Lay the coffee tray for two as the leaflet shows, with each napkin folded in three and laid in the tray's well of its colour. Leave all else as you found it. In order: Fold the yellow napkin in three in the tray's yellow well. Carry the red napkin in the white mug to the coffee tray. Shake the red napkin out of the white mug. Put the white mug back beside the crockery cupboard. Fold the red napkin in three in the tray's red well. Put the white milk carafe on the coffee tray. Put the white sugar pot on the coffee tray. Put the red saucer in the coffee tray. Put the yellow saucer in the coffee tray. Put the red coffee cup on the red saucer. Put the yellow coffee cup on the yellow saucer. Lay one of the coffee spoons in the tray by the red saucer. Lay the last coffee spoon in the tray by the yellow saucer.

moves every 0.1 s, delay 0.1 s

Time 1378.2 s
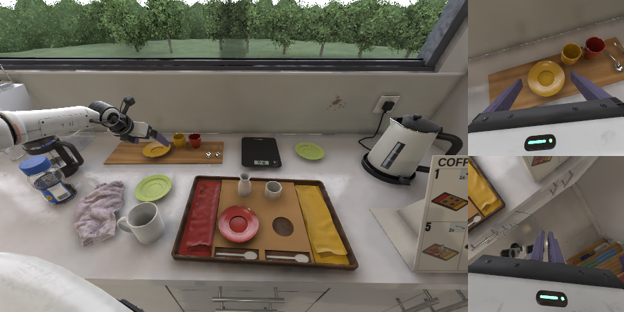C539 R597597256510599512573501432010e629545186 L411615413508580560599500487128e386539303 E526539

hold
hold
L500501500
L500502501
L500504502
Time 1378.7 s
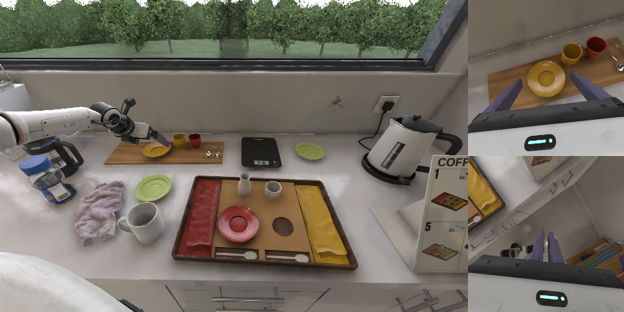C539 R597597256510599512573501432010e629545186 L411615414508580560599500487128e386540303 E526539

L500505503
L500505502
L501505502
L500505503
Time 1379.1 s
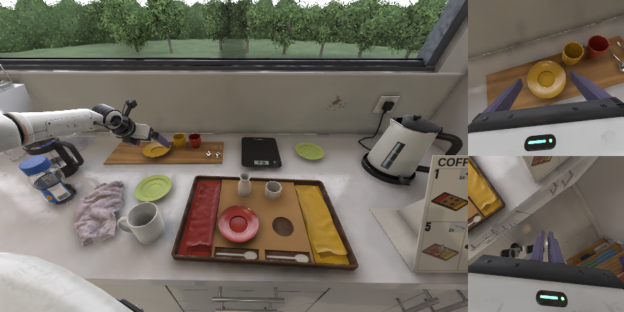C539 R597597256510599512573501432010e629545186 L411617415508580560599500487128e388540304 E526539

L500505503
L500505503
L500505503
L501505502
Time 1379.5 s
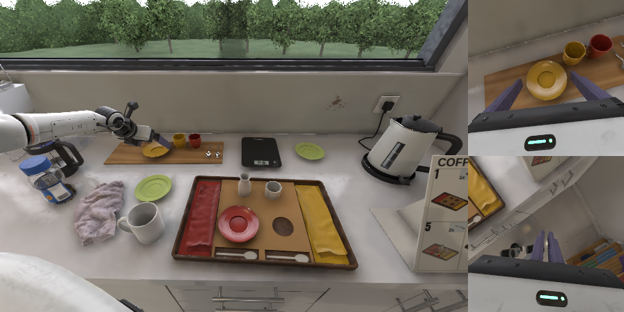C539 R597597256510599512573501432010e629545186 L411620416508580560599500487128e389541306 E526539

L501505502
L500505503
L500505503
L501505502
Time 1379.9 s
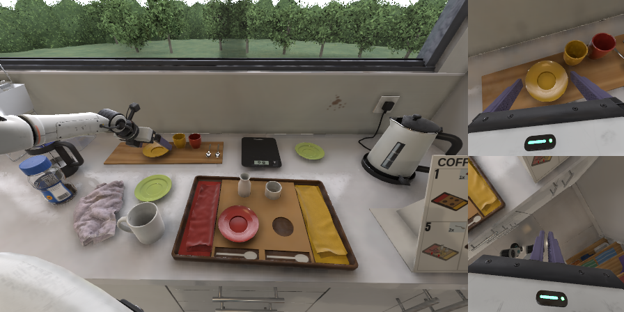C539 R597597256510599512573501432010e629545186 L411622417508580560599500487128e391542307 E526539

L500504502
L500504503
L500505503
L501505503
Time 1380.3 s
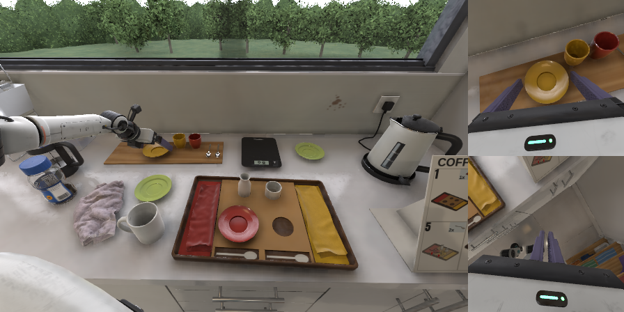C539 R597597256510599512573501432010e629545186 L411624419508580560599500487128e392543309 E526539

L500505503
L500504502
L500504502
hold
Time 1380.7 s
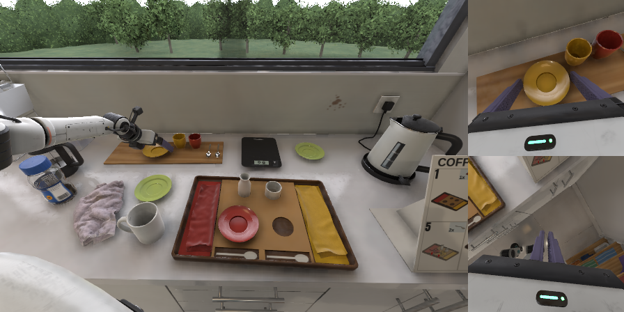C539 R597597256510599512573501432010e629545186 L411626420508580560599500487128e393544310 E526539

hold
hold
L500500500500500500495
hold
hold
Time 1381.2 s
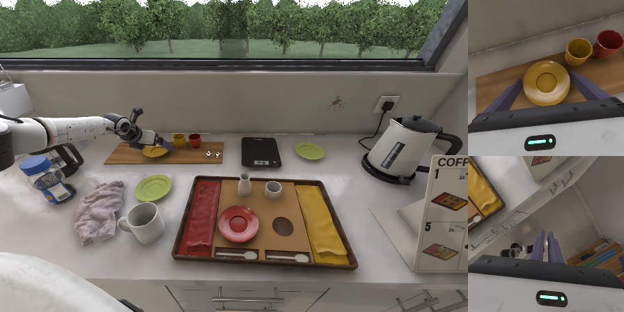C539 R597597256510599512573501432010e629545186 L411626420508580560599500487123e394544310 E526539

L500500500500500500495
hold
L500500500500500500495
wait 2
L500497499
L500494498
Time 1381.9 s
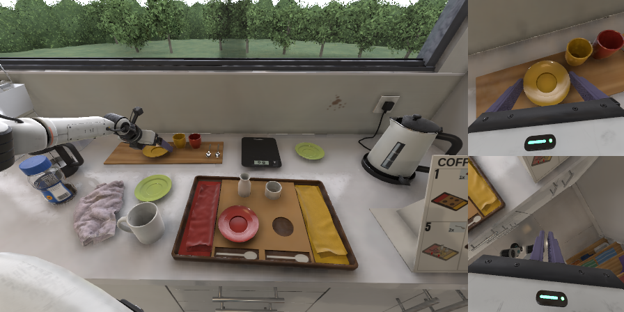C539 R597597256510599512573501432010e629545186 L411626420508580560599500487120e393543310 E526539

L500488497
L500484496
L500481494
L501479492
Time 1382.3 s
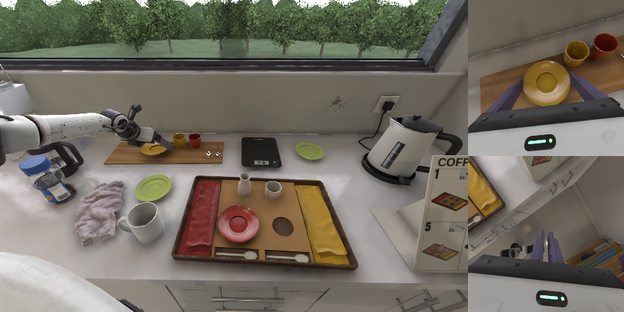C539 R597597256510599512573501432010e629545186 L411620418508580560599500487120e390541307 E526539

L502477490500501500500
L503475489
L505474487499501499500
L507473485499502499500
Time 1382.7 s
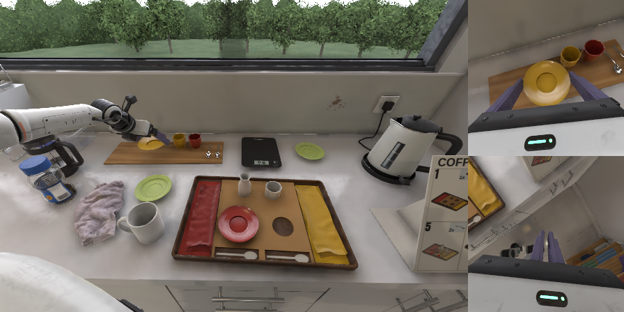C539 R597597256510599512573501432010e629545186 L412610414508580560599500486120e385539301 E526539

L510475483500502500500
L514479482500502500500
L520484480500503500500
L526489478500503500500
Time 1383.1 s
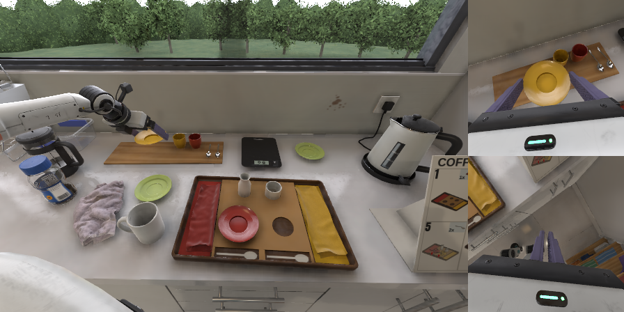C539 R597597256510599512573501432010e629545186 L418600406510580559599500483120e380538296 E526539

L530493476500504500500
L532496475499504500500
L534496475499504499500
L535496474500504499500
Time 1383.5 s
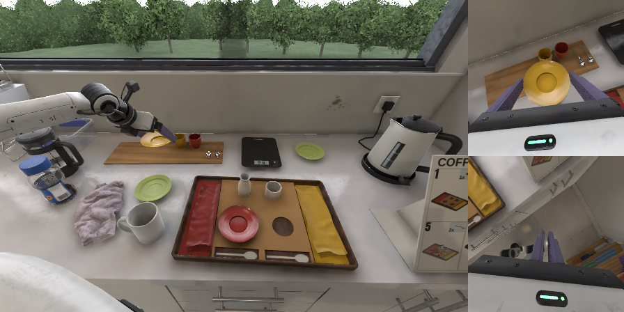C539 R597597256510599512573501432010e629545186 L431597396513580559598500478120e379538293 E526539

L534497474500504500500
L533496475500504500500
L534496475499505500500
L533497475499504500500
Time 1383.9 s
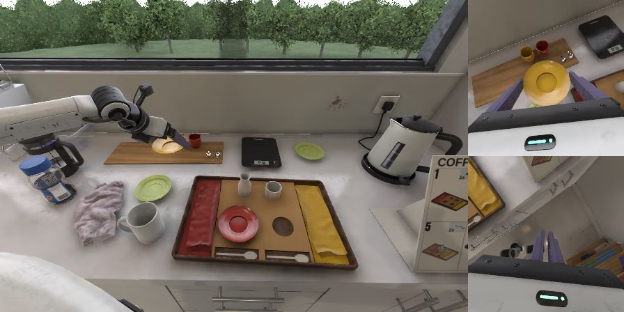C539 R597597256510599512573501432010e629545186 L446595384516580558596500472120e379538294 E526539

Re501500500 L533497475500504499500e505494507
L534496475500504499500
L534495475500504500500
L534498474499505500500
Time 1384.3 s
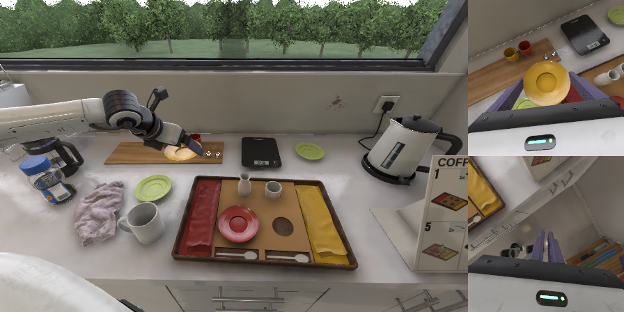C539 R597597256510599512573501432010e629545186 L461593373520580557594500467120e382536298 E526539

L534498475500505500500
L534499476500504500500
L535500477500504500500
L536500477499505500500e522490520
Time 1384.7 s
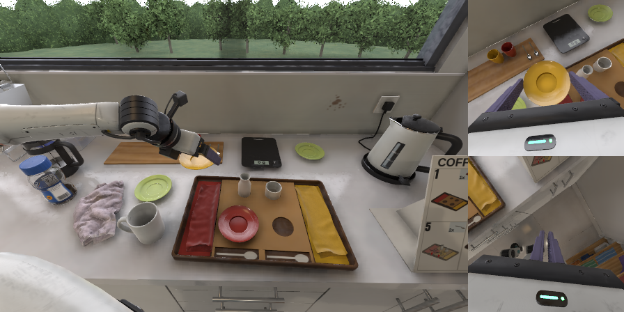C539 R597597256510599512573501432010e629545186 L476593363523580556592500461120e389534305 E526539

L536501478499505500500e524489520
L536501478500505499500
L536501478500505499500
L536500478500504500500
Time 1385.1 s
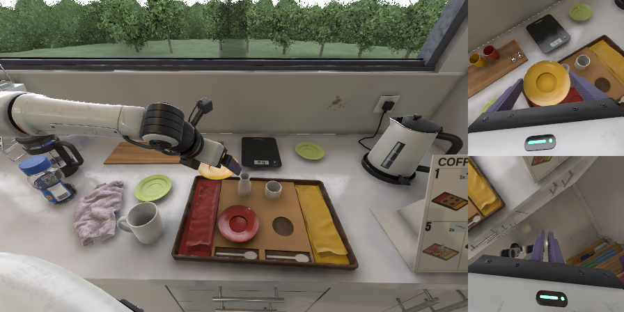C539 R597597256510599512573501432010e629545186 L492593353528580554589500454120e400530314 E526539

L537501478500505500500
L537501478500505500500
L536501478500504499500e538493515
L536501478500504499500
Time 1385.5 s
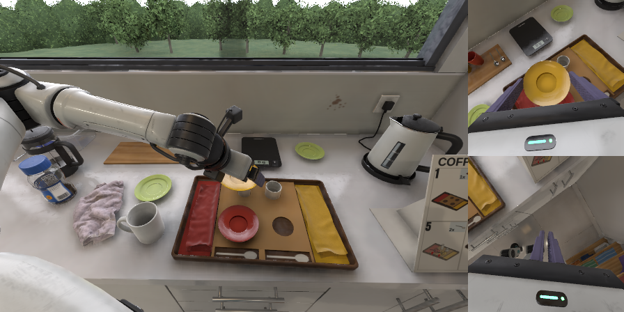C539 R597597256510599512573501432010e629545186 L509593343531580552586500449120e416527322 E526539

L534503480500505500500
L531505482500505500500
L528509484500504500500
L524513486
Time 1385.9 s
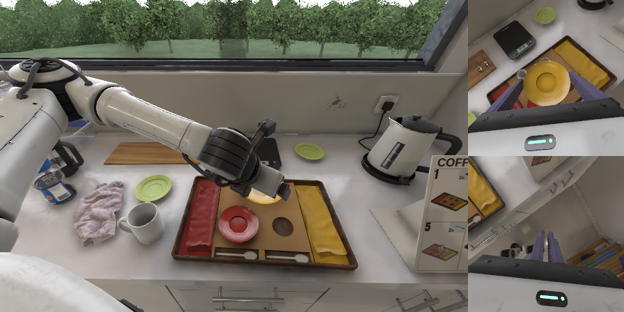C539 R597598256510599512573501432010e629545186 L523596335534580550582500443120e432528327 E526539

L520517487500502499500
L518519489500502499500
L517519489499502500500
L515517490500502500500
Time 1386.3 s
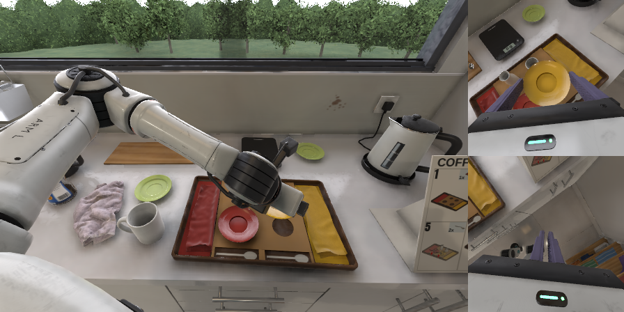C539 R597597256510599512573501432010e629545186 L532603330536580549581500441120e443532328 E526539

L511513493
L506509496
L503504498
hold
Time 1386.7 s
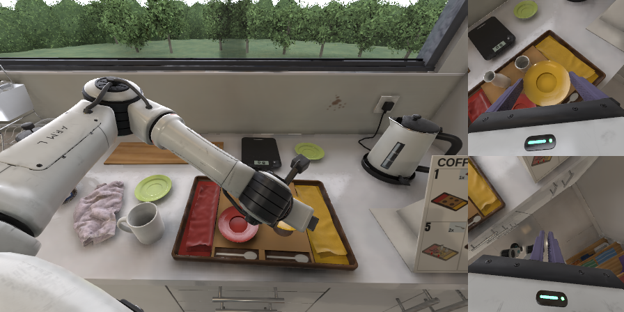C539 R597597256510599512573501432010e629545186 L537609327536580548580500440120e447535328 E526539

hold
hold
L500502500
L500505500
L501510500
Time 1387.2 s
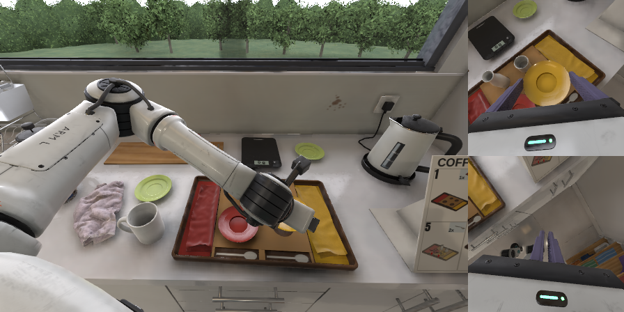C539 R597597256510599512573501432010e629545186 L537609327536580548580500440120e448536328 E526539

L502515500
L502518500
L502518500
L502517501
